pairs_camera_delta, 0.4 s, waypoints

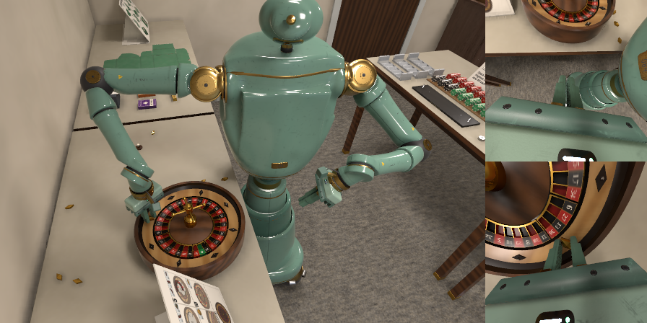R -309 184 1030, -4 73 68, -60 53 -60, 18. L 195 128 990, -68 53 51, 3 -68 73, 4. Base. Camera 1754, 3 -73 -68

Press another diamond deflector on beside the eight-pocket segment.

R: position x=-1 y=-5 z=-5 | L: position x=+0 y=+0 z=+0 grip=+3
